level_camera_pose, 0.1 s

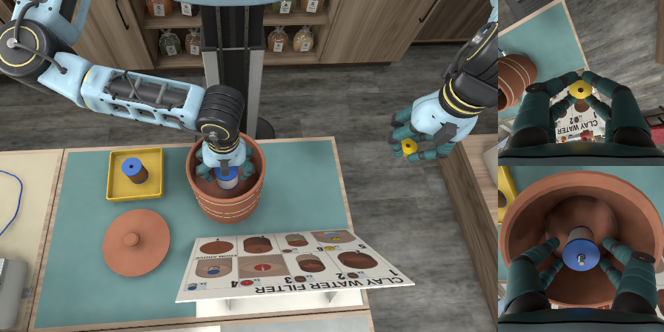R -33 610 257, 0 100 0, 100 0 6, 58, tips 19 -37 131, 19 37 131, -19 37 131, -19 -37 131. L 304 469 248, 0 100 0, 95 0 -32, 4, tips 20 8 129, 19 -12 130, -19 -13 130, -19 11 130. Base. Camera 818, 3 92 40, 100 -3 0
R492652314500600500600500506058t500500500i500500500m500500500r500500500 L576617312500600500595500468004t500500500i500500500m500500500r500500500 B500500500

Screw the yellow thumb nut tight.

R491643314500600500600500506058t500499500 L576617312500600500595500468000t499493497i500512494m500514494r500486493
